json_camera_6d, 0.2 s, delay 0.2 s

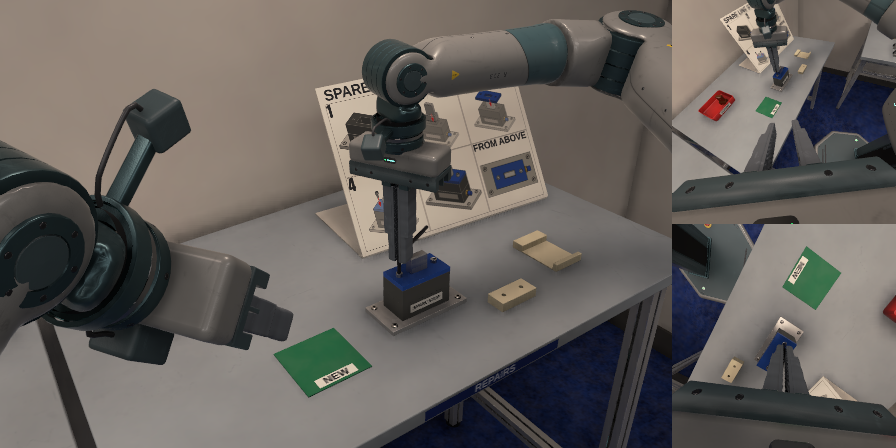R 92 39 887, 7 87 50, -83 -23 51, 5. L -64 75 497, 33 29 90, 91 16 -39, 30. Base. Camera 586, -5 -87 -49
{"right": {"position": [0.092, 0.039, 0.887], "rotation": [-0.557, 0.445, -0.701, -0.828, -0.230, 0.512], "gripper": 0.005}, "left": {"position": [-0.064, 0.075, 0.497], "rotation": [0.256, -0.944, 0.206, 0.908, 0.162, -0.386], "gripper": 0.030}, "base": [0.000, 0.000, 0.000]}

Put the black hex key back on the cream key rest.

{"right": {"position": [0.089, 0.019, 0.878], "rotation": [-0.413, 0.475, -0.777, -0.909, -0.164, 0.383], "gripper": 0.000}, "left": {"position": [-0.065, 0.075, 0.498], "rotation": [0.256, -0.944, 0.206, 0.908, 0.162, -0.386], "gripper": 0.030}, "base": [0.000, 0.000, 0.000]}
